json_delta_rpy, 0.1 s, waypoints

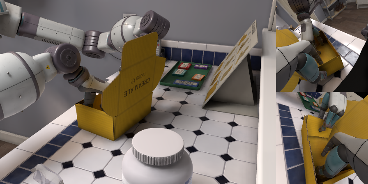R 706 92 24, 0 0 -100, 69 73 0, 24, tips 22 27 154, 22 89 155, 9 54 93. L 738 236 65, 0 1 -100, 14 99 1, 10, tips 22 -38 152, 23 -82 155, 9 -54 87. Base. Camera 1149 -581 474, -39 82 -41, 90 43 0

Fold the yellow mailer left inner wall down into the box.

{"right": {"position": {"x": -0.7, "y": -2.4, "z": -7.9}, "rotation": {"roll": -0.3, "pitch": -0.1, "yaw": 0.2}, "grip": 0.21, "thumb": {"thumb_x": -1.0, "thumb_y": -0.3, "thumb_z": 0.1}, "index": {"index_x": -0.6, "index_y": 0.9, "index_z": 0.4}, "middle": {"middle_x": 0.0, "middle_y": -0.2, "middle_z": -0.1}}, "left": {"position": {"x": -0.1, "y": 0.0, "z": -1.9}, "rotation": {"roll": 0.1, "pitch": 0.2, "yaw": -0.1}, "grip": 0.06, "thumb": {"thumb_x": -0.1, "thumb_y": -0.7, "thumb_z": -0.1}, "index": {"index_x": 0.6, "index_y": 5.4, "index_z": -1.0}, "middle": {"middle_x": 0.0, "middle_y": -0.1, "middle_z": 0.2}}, "base": {"forward": -0.3, "left": 0.0, "turn_left": 0.0}}
